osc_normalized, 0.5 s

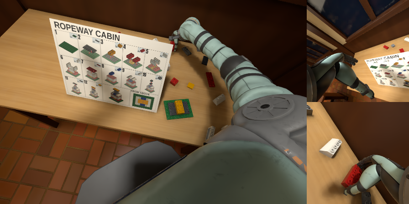R 625 -510 720, 0 0 -100, 91 -40 0, 69, tips 13 -1 105, 18 81 106, 3 79 105. L 468 3 1179, 0 0 -100, -100 0 0, 81, tips 13 10 103, 18 -89 104, 3 -90 105. Base. Head -30 55. Camera 155 -38 1280, 32 -29 -90, -49 -87 10

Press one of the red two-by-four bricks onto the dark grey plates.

[0.000, 0.000, 0.000, 0.000, 0.000, 0.000, -0.46, 0.004, 0.008, 0.000, -0.001, -0.035, 0.000, 0.007, -0.019, 0.000, 0.000, 0.000, 0.000, 0.000, 0.000, 0.000, -1.00, 0.000, 0.000, 0.000, 0.000, 0.000, 0.000, 0.000, 0.000, 0.000, 0.000, 0.000, 0.000, 0.000, 0.000]
